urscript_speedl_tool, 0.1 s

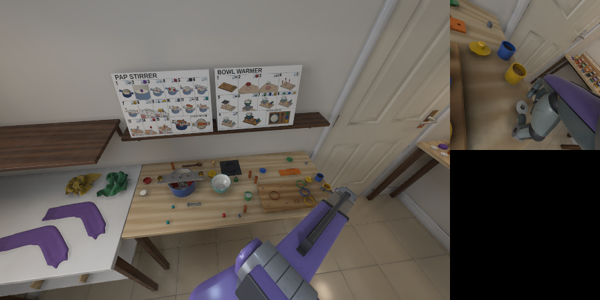R 606 883 512, -1 100 0, 69 1 72, 19, tips 17 21 105, 17 74 105, 6 37 87, -8 31 79, -18 32 71. Base. Camera 893, 0 69 73, 100 0 0

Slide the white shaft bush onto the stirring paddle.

speedl(in_tool([0.001, -0.004, 0.040, 0.00, 0.00, 0.00]), a=5)
rq_move(204)
set_thumb([0.000, 0.000, 0.000])
set_index([0.000, 0.000, 0.000])
set_middle([0.000, 0.000, 0.000])
set_ring([0.000, 0.000, 0.000])
set_little([0.000, 0.000, 0.000])
set_base([0.000, 0.000, 0.00])
